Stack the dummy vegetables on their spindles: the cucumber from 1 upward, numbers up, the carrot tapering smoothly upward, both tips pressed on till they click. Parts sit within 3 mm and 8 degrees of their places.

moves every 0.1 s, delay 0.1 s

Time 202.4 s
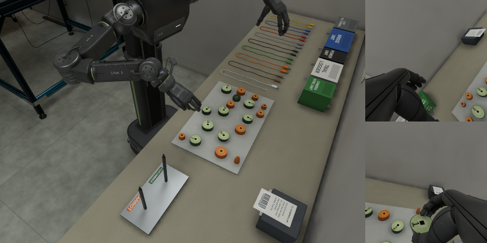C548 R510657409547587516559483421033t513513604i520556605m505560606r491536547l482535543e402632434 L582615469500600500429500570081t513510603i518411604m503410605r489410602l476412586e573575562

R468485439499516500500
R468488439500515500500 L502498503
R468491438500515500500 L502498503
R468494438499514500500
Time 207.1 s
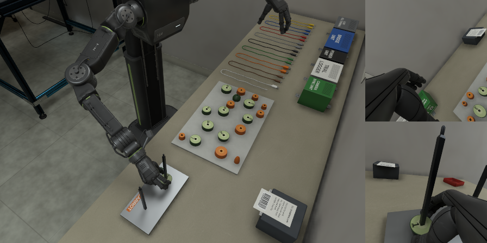C548 R486698359557582499531478407041t513508605i520559605m505564606r491536547l482535543e407646435 L583614470500600500429500570081t513510603i518411604m503410605r489410602l476412586e574575563

Rt500493500r500499503l501497504
Rr500498503l501499504
Rr500500504l501500503
R500498501r500500504
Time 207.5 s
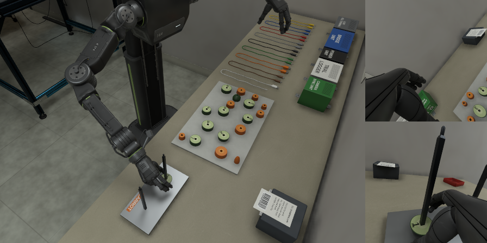C548 R485698359557582499531478407066t513499605i520578605m505577606r491534551l482533548e407646435 L583614471500600500429500570081t513510603i518411604m503410605r489410602l476412586e574575563

R500490501
R500478501t499500500
R500462501t499502500m501500500
R500448502t500502500m501500499
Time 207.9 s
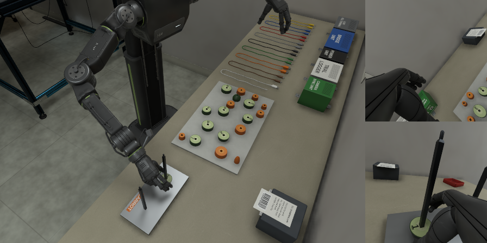C548 R486696359557582499531478407067t513498605i520578605m505578606r491534555l482533550e406645435 L583614470500600500429500570081t513510603i518411604m503410605r489410602l476412586e574575563

R500437502
R500429502
R500425502
R501425504
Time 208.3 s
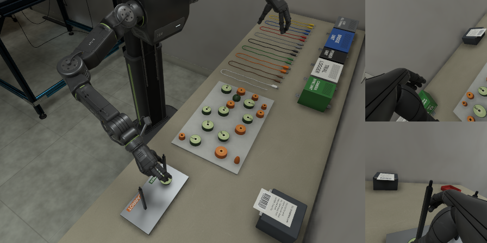C548 R486678359557582499531478407065t513500605i520578605m506578605r491534555l482533550e402637435 L583614471500600500429500570081t513510603i518411604m503410605r489410602l476412586e574575563

R509432511500497500500
R519444520500495501500e505488495
R533465532501491502500
R545485541502487504500
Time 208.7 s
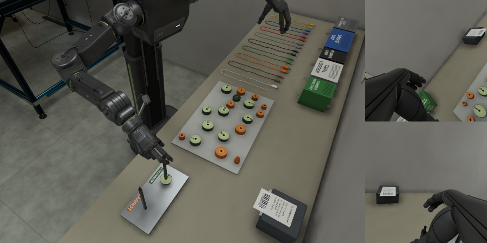C548 R488656361557582500533478408065t513501605i520578605m506578605r491534555l482533550e401631435 L583614471500600500429500570081t513510603i518411604m503410605r489410602l476412586e574575563

R552501547502483504500
R554511549503481505500
R554518549503479505500
R554523549503478506500
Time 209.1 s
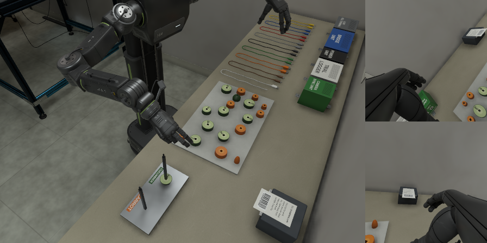C548 R503654374552585511548482414065t513501605i520578605m506578605r491534555l482533550e407633432 L583614471500600500429500570081t513510603i518411604m503410605r489410602l476412586e574575563

R553527548503477506500
R552530547503477506500
R551534545503477506500e546518494
R550538544503477506500
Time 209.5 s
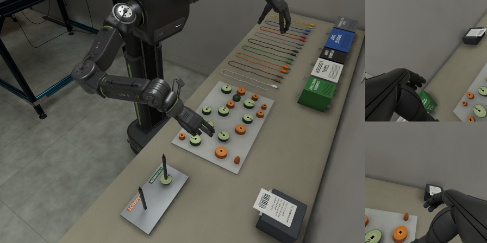C548 R520662390542587526568489428065t513501605i520578605m506578605r491534555l482533550e419640429 L583614471500600500429500570081t513510603i518411604m503410605r489410602l476412586e574575563

R548541543503479505500
R545544541503480505500
R537548534502483504500
R528550525501486504500
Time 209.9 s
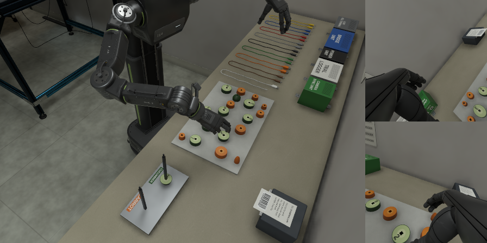C548 R535676403528588538584496446065t513501605i520578605m506578605r491534555l482533550e434646428 L583614471500600500429500570081t513510603i518411604m503410605r489410602l476412586e574575563

R517546516501491502500
R509537509500495501500
R503524505
hold
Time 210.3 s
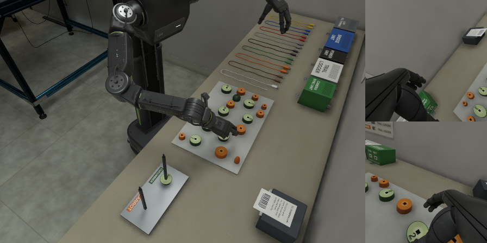C548 R542691409520588542590500457065t513501605i520578605m506578605r491534555l482533550e444653431 L583614471500600500429500570081t513510603i518411604m503410605r489410602l476412586e574575563

hold
hold
hold
hold
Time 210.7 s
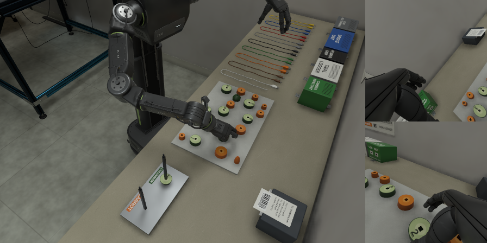C548 R543694410520588542591500458065t513501605i520578605m506578605r491534555l482533550e444654431 L583614471500600500429500570081t513510603i518411604m503410605r489410602l476412586e574575563

R499508501t500502500i500497500m500497500
R499515501t500504500i500495500m500495500
R499518501t500504500m500495500
R499515501t500504500i500495500m500495500
R499510501500500500500t500504500i500495500m500495500
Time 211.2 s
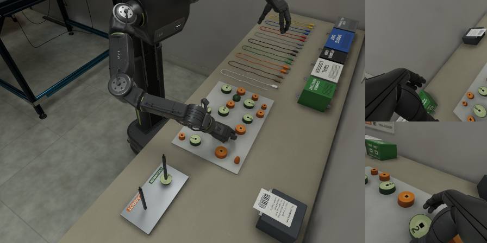C548 R543697410520588542591500458058t513504605i520574605m506574605r491534555l482533550e445655432 L583614471500600500429500570081t513510603i518411604m503410605r489410602l476412586e574575563

Rt500504500i500495500m500495500
Rt500504500i500495500m500495500
Rt500504500i500495500m500495500
Rt500504500i500495500m500495500
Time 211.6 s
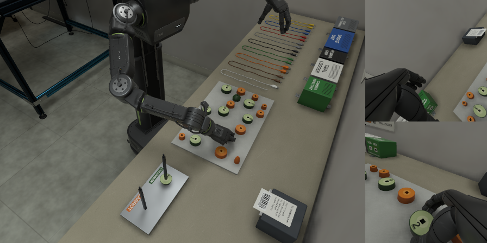C548 R542700410520588542591500458047t513508605i520568605m505568605r491534555l482533550e445657433 L583614471500600500429500570081t513510603i518411604m503410605r489410602l476412586e574575563

Rt500499500i499500500m500495500
Rt500504500i499498500m500499500
Rt500512499i499496499m500497499r500500498l500500499
Rt501519498i500492499m500495499l500500498
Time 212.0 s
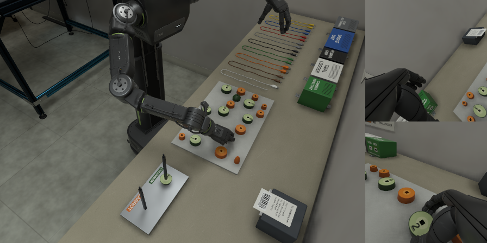C548 R542700410520588542591500458044t513508605i520566605m505564605r491534555l482533550e445657433 L583614471500600500429500570081t513510603i518411604m503410605r489410602l476412586e574575563

Rm500493498r500500498
Rt501518497i499490499m500491498r500500498l501500498
R500498502r500500498l501500498
R500493502r500500498
R499486501r500500498l500500498
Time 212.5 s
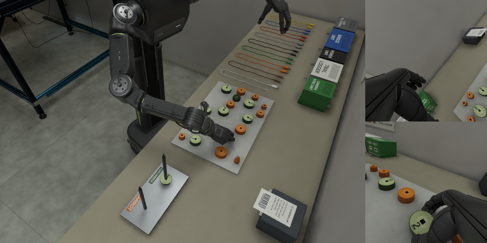C548 R542700410520588542591500458041t513511605i520565606m506564605r492534552l482533547e445657433 L583614471500600500429500570081t513510603i518411604m503410605r489410602l476412586e574575563

R499475500
R497464499500502500500r500500498l500500498e495484492
R491452494500507500500e486477489
R483446488500513500500
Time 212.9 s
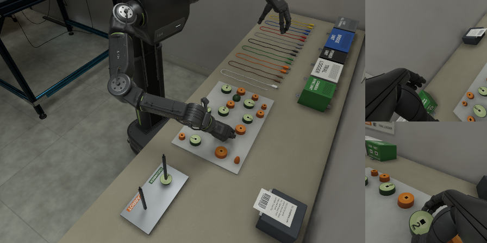C548 R542694410520588542590500457041t513511605i520565606m506564605r492534550l482533545e444654431 L583614471500600500429500570081t513510603i518411604m503410605r489410602l476412586e574575563

R474446480500518500500t502518497r500501499l500501499
R467452475501521500500
R464458471501523500500
R462463470500523500500
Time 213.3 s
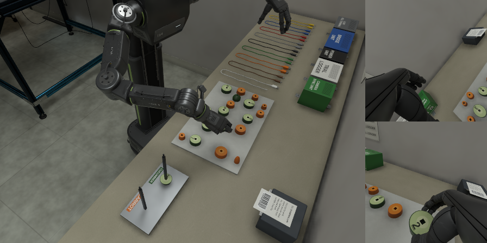C548 R536678404527589538582500443041t513511605i520565606m506564605r492534548l482534544e435646428 L583614471500600500429500570081t513510603i518411604m503410605r489410602l476412586e574575563

R463466470500524500500r500501499l500501499
R463468471500524500500
R463471471500524500500
R463473471500523500500
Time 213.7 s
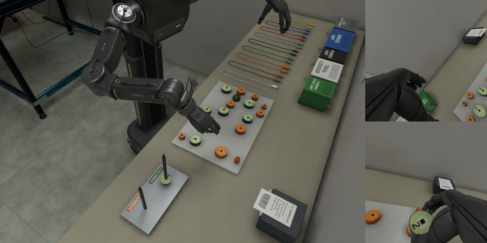C548 R524666394536588530564500423041t513511605i520565606m506564605r492535547l482535543e424640428 L583614471500600500429500570081t513510603i518411604m503410605r489410602l476412586e574575563

R462475470500523500500
R461477469500524500500
R460480467500524500500
R458481466500524500500
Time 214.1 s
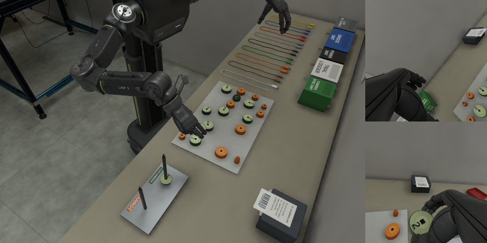C548 R512659383543588520542500409041t513511605i520565606m506564605r492535547l482535543e417636429 L583614471500600500429500570081t513510603i518411604m503410605r489410602l476412586e574575563

R455484463499524500500
R453488461499523500500
R454492462499520500500
R458496466500517500500e490493503
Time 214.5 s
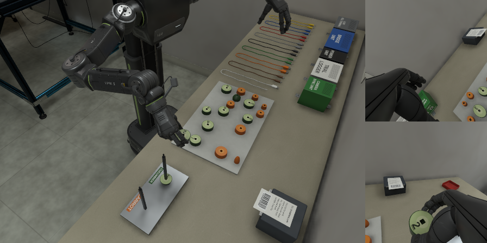C548 R498654371547588508517500401041t513511605i520565606m506564605r492535547l482535543e411632430 L583614471500600500429500570081t513510603i518411604m503410605r489410602l476412586e574575563

R467501474500511501500e492495503
R477505482e495497502
R486504490
hold
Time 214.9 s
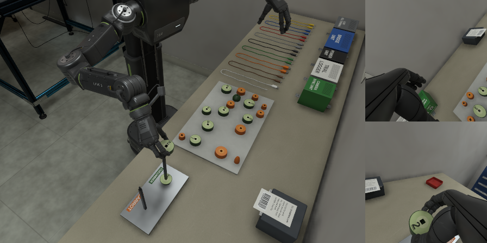C548 R487654361547588501502500400041t513511605i520565606m506564605r492535547l482535543e408630431 L583614470500600500429500570081t513510603i518411604m503410605r489410602l476412586e574575563

R498500500499501500500
hold
R500499502
Rt500517497r499501500
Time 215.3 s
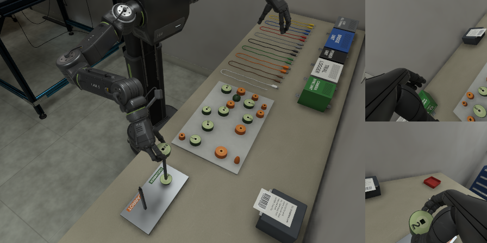C548 R485654360547588500501500400041t513511605i520565606m506564605r492535547l482535543e407630432 L583614471500600500429500570081t513510603i518411604m503410605r489410602l476412586e574575563

R500499501
R500500500499499501500
R500502500499499502500
R500505500499499502500
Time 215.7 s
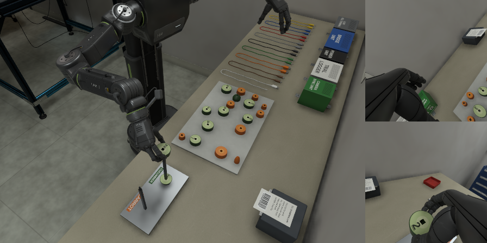C548 R485655360547588500501499400041t512511604i520565606m506564605r491536547l482535543e407630432 L583614471500600500429500570081t513510603i518411604m503410605r489410602l476412586e574575563

R500508501
R500510502
R500512502
R500514502
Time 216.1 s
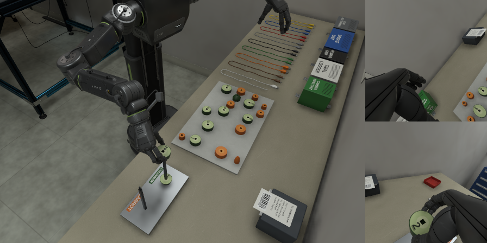C548 R485657359545589500502499400041t512510604i520565606m506564605r491536547l482535543e407631431 L583614470500600500429500570081t513510603i518411604m503410605r489410602l476412586e574575563

R500518502
R500524502
R500533502
R500542501
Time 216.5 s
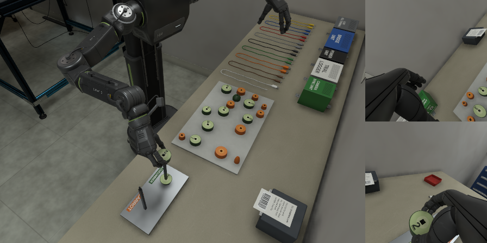C548 R485663359545589500502499400041t512510604i520565606m506564605r491536547l482535543e407632432 L583614471500600500429500570081t513510603i518411604m503410605r489410602l476412586e574575563

R500549501
R500552501t502518498
R499552502
R500547502
